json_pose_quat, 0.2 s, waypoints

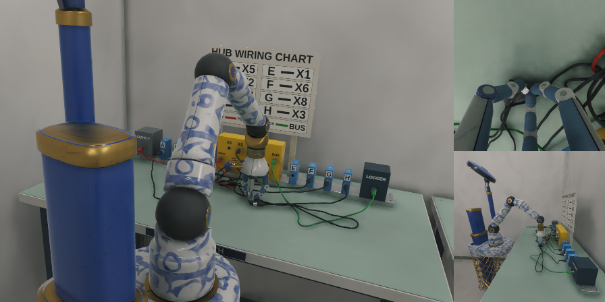R 541 96 16, 3 0 -100, 96 27 3, 8, tips 0 -17 146, 7 6 145, -6 6 143. Base. Camera -485 -437 545, 81 51 -31, 55 -83 6
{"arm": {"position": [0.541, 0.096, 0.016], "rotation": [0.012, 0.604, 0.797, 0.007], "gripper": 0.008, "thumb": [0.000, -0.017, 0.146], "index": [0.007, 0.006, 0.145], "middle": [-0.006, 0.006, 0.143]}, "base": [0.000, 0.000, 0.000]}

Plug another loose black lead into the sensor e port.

{"arm": {"position": [0.539, 0.102, 0.022], "gripper": 0.000, "thumb": [0.000, -0.005, 0.140], "index": [-0.005, -0.003, 0.137], "middle": [0.002, -0.002, 0.138]}}
